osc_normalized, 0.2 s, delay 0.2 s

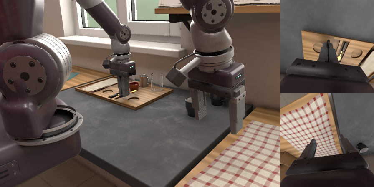R 337 -379 933, 21 -2 -98, 9 100 0, 75. L 486 87 843, 0 -1 -100, -5 100 -1, 7. Base. Camera -95 -594 1161, 66 67 -34, 70 -71 -4

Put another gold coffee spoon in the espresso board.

[0.000, 0.000, 0.000, 0.000, 0.000, 0.000, -0.59, 0.006, 0.041, -0.021, 0.000, 0.000, 0.000, 0.85, 0.000, 0.000, 0.000]
